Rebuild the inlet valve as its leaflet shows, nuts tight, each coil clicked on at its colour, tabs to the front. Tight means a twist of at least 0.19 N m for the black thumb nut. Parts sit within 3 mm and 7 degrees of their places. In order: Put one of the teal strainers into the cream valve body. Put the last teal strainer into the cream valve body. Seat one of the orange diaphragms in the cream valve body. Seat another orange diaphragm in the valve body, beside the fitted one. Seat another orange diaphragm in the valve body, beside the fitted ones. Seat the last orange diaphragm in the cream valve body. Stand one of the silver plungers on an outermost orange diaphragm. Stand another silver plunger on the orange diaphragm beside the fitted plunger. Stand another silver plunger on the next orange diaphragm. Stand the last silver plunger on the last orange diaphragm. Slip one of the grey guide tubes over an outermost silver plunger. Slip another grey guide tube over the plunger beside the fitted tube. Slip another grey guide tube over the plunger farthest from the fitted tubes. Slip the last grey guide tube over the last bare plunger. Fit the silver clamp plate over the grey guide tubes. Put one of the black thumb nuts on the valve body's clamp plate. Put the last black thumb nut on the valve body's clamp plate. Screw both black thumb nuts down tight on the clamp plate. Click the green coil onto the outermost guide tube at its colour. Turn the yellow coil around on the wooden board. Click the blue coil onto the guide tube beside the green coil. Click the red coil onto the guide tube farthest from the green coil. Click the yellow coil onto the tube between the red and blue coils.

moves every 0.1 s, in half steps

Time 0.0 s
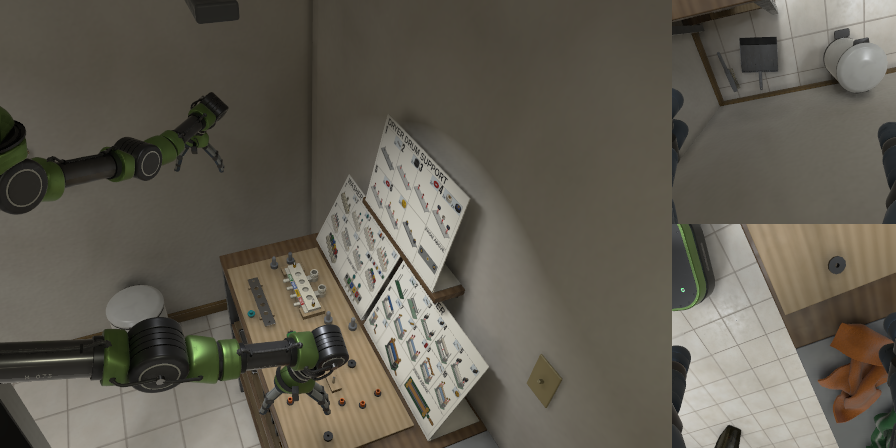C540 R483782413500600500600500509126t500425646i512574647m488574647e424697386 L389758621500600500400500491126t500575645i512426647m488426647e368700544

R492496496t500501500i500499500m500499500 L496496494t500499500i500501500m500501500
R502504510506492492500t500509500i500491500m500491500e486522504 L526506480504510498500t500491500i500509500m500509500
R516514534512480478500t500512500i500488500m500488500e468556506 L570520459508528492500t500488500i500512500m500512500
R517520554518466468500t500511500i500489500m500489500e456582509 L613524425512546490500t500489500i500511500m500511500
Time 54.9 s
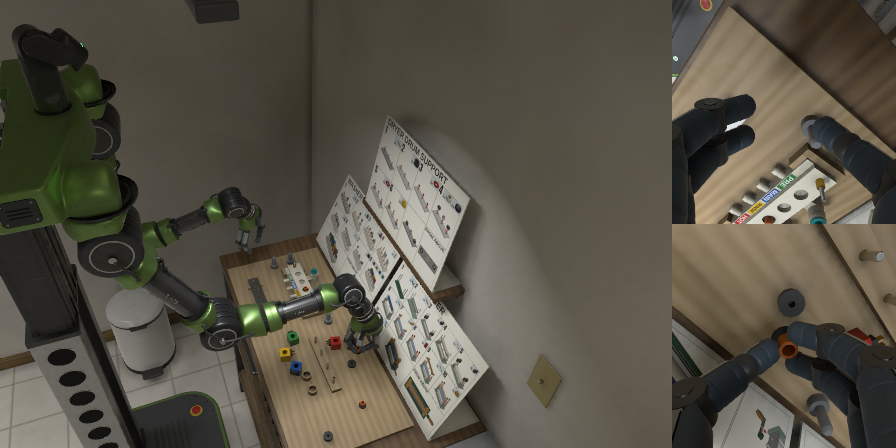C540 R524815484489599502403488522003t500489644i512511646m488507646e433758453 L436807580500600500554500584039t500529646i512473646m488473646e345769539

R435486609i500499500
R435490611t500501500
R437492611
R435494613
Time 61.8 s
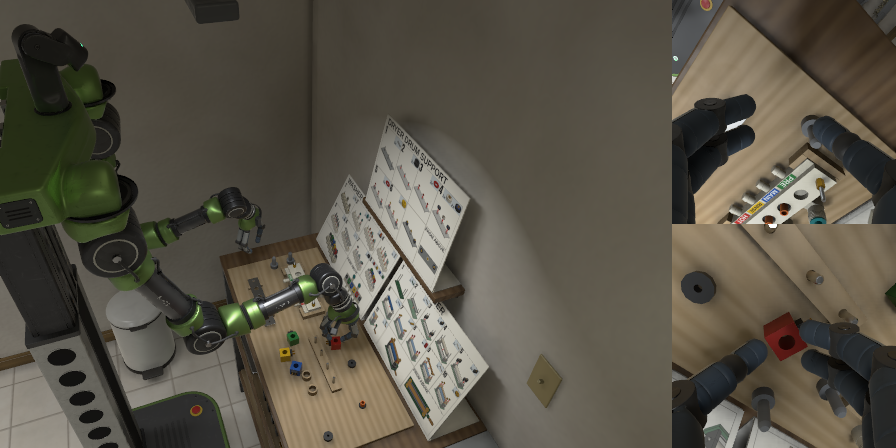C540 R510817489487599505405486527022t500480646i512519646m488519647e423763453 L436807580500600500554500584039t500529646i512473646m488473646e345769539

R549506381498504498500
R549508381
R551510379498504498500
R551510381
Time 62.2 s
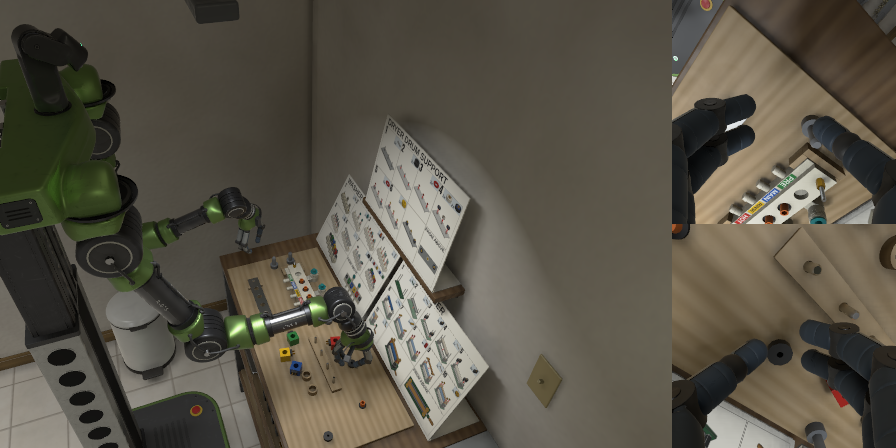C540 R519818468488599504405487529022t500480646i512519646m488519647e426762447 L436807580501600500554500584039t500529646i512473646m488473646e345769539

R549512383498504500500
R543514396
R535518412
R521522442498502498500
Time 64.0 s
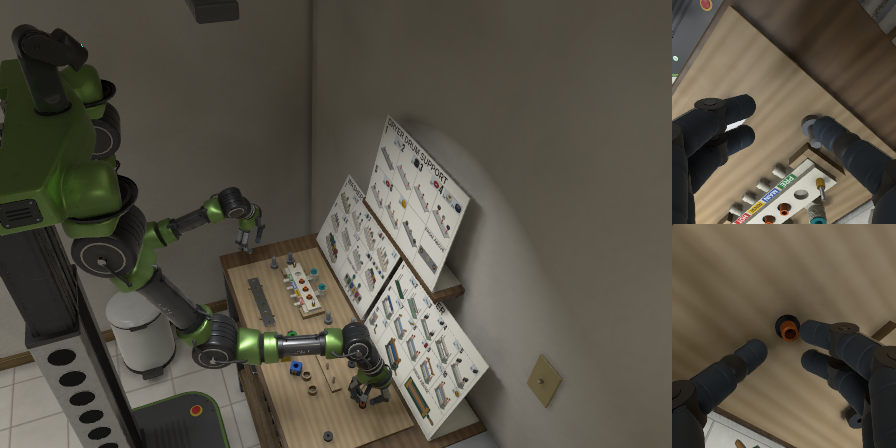C540 R529825446489599504406488532022t500480646i512519646m488519647e433760442 L436807580500600500554500584039t500529646i512473646m488473646e345769539

R496510500t500505500i500497501m500495500
R494520500i500496501m500494500
R494524500t500506500i500495500m500494500
R496522500t500506500i500494500m500494500
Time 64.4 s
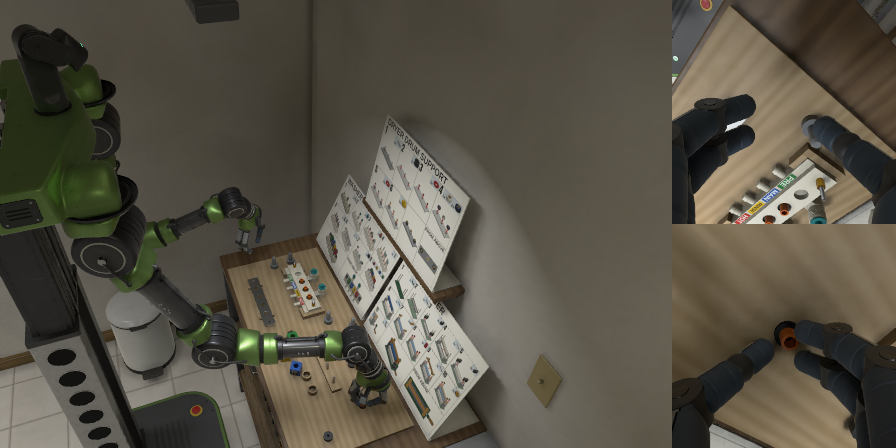C540 R529828446489599504406488532012t500485646i512515647m488513647e433760442 L436807580500600500554500584039t500529646i512473646m488473646e345769539

R498516500t500506500i500494500m500494500
R498508500t500506500i500494500m500494500
Rt500506500i500494500m500494500
Rt500502498i500497498m500497498
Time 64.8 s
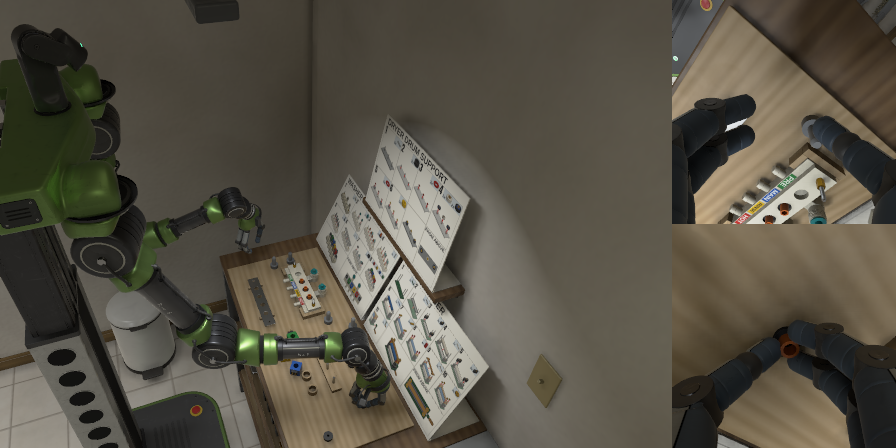C540 R529829446489599504406488532003t500490647i512511648m488509648e433760442 L436807580501600500554500584039t500529646i512473646m488473646e345769539

Rt500504497i500496497m500496497
Rm500497498
Ri500497499
R498488502
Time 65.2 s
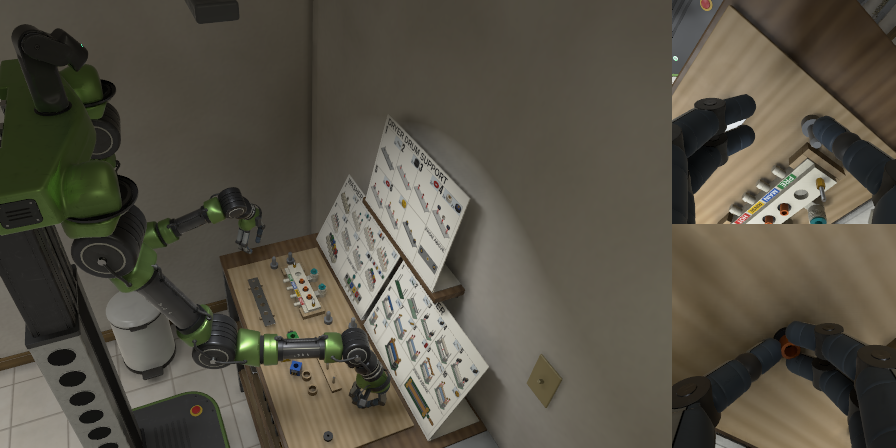C540 R529830446489599504406488532002t500490645i512510646m488508646e433760442 L436807580500600500554500584039t500529646i512473646m488473646e345769539

R496472506
R490450526t500503499i500498499m500498499
R479438548
R465438576
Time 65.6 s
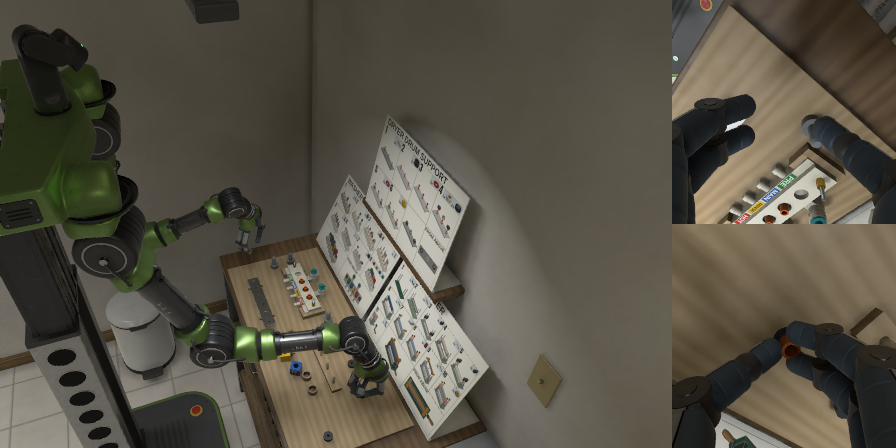C540 R527822451489599504406488532002t500490645i512510646m488508646e431761443 L436807580500600500554500584039t500529646i512473646m488473646e345769539

R457444598
R449456611
R447466615i500497499m500497499
R447478617500498502500
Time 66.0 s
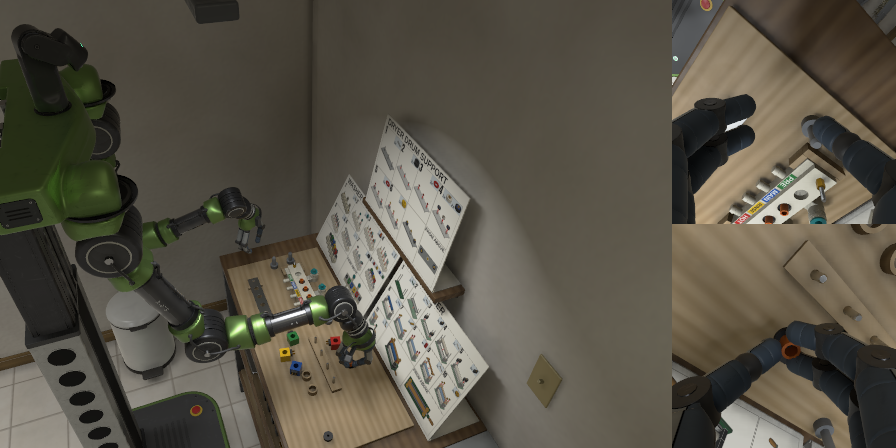C540 R518814470489599504406489532002t500490645i512510646m488508646e426762448 L436807580500600500554500584039t500529646i512473646m488473646e345769539

R447484619
R447486621m500498499
R445488621
R443492621
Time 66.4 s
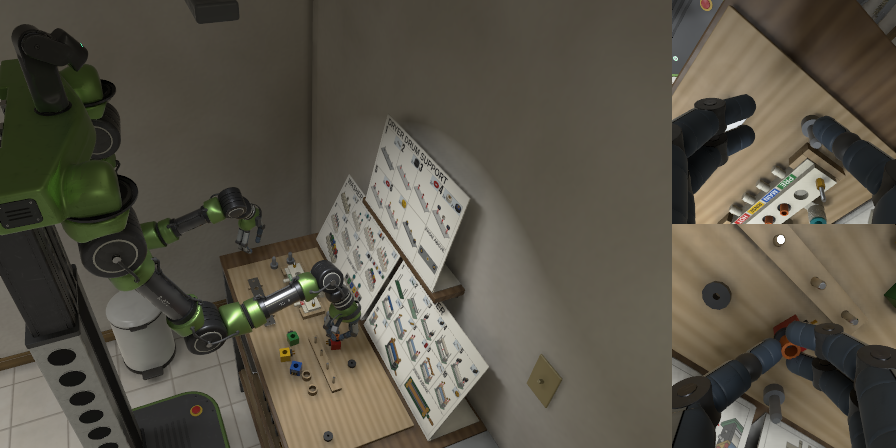C540 R509812492489599503406488531002t500490645i512510646m488508646e423763454 L436807580500600500554500584039t500529646i512473646m488473646e345769539

R443496621
R445498619
R449498619
R449494621502498500500
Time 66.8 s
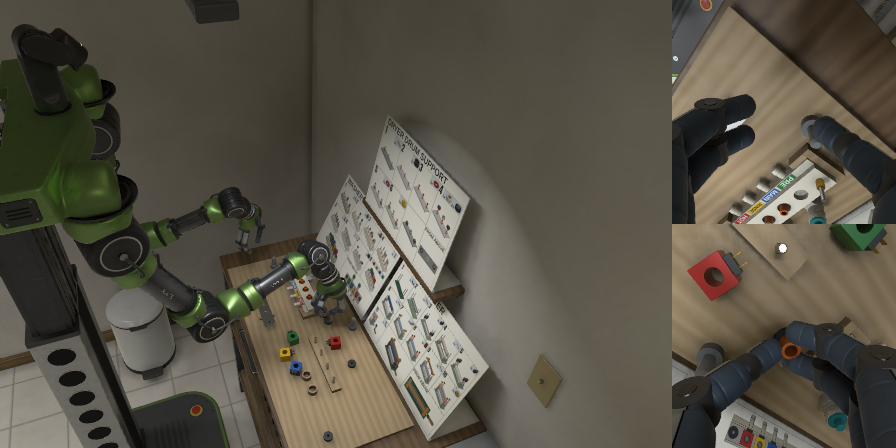C540 R499812514489599503406488531002t500490645i512510646m488508646e422761461 L436807580500600500554500584039t500529646i512473646m488473646e345769539

R447492621
R447492623
R449494623
R449496621
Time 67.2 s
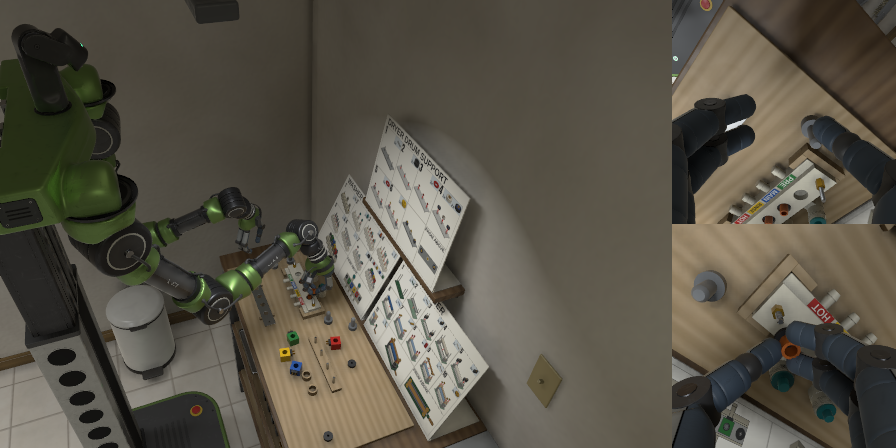C540 R490811536489599503405488530002t500490645i512510646m488508646e423757472 L436807580500600500554500584039t500529646i512473646m488473646e345769539

R447500621
R447508619500498500500
R449518617
R455534603
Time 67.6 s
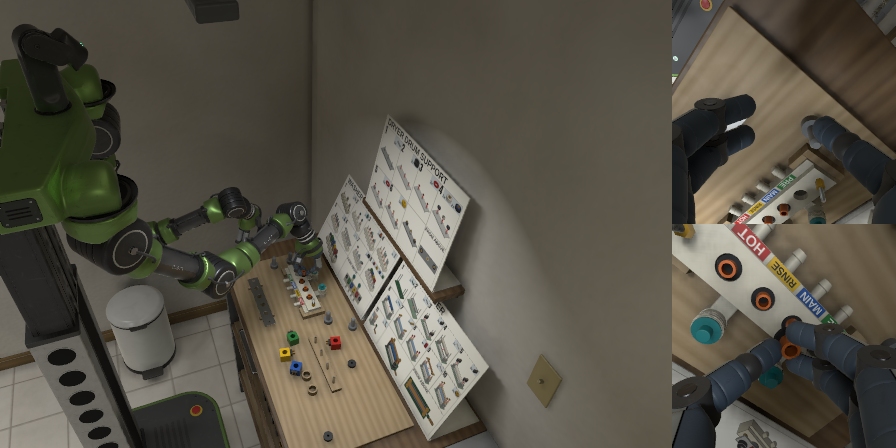C540 R481813557489599503405488529002t500490645i512510646m488508646e424749486 L436807580500600500554500584039t500529646i512473646m488473646e345769539

R461548584
R475548552
R488540524
R496522504
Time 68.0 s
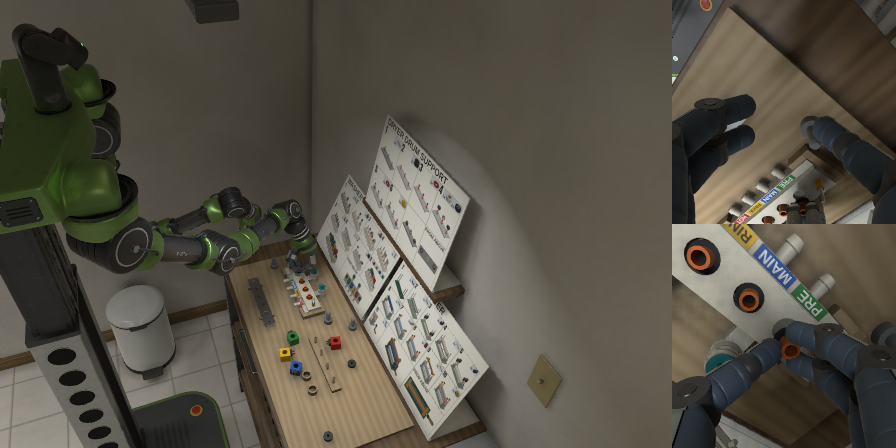C540 R477822567488599502405488529002t500490645i512510646m488508646e426740497 L436807580500600500554500584039t500529646i512473646m488473646e345769539

R498510498
R498500496502500500500
hold
hold
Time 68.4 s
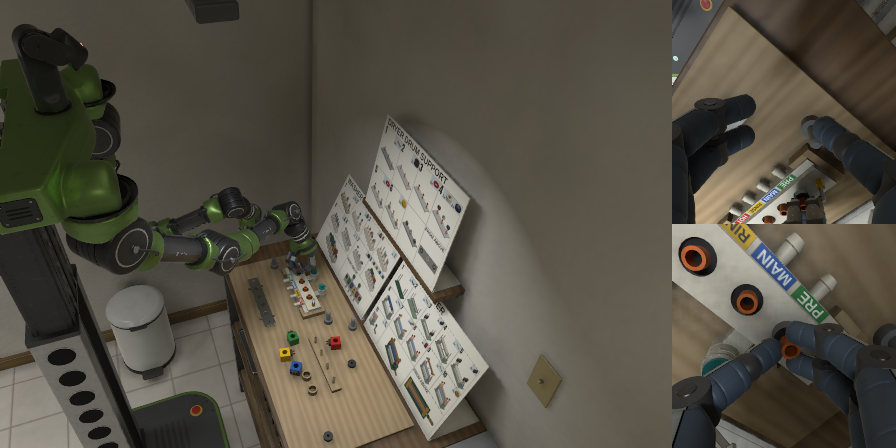C540 R477822566488599503405488529002t500490645i512510646m488508646e426740498 L436807580501600500554500584039t500529646i512473646m488473646e345769539

R498500496
R498502496500500502500
hold
R500500496
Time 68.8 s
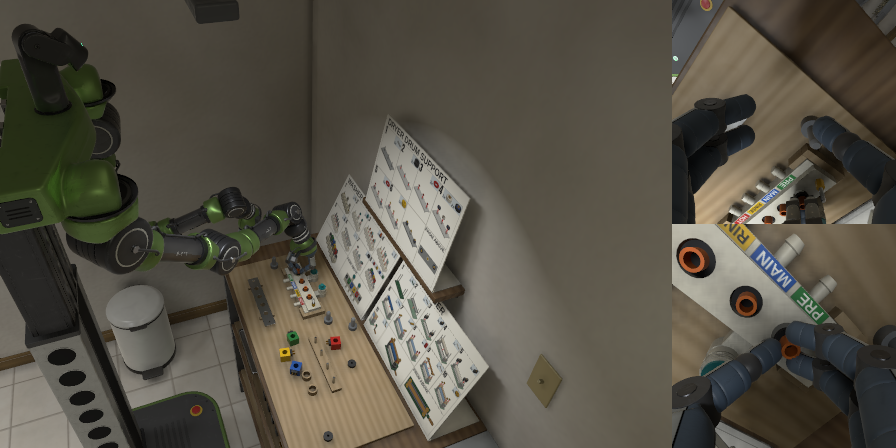C540 R477823566487599503405487529002t500490645i512510646m488508646e426740498 L436807580500600500554500584039t500529646i512473646m488473646e345769539

R498502496
R498504498
R498506498
R498504498
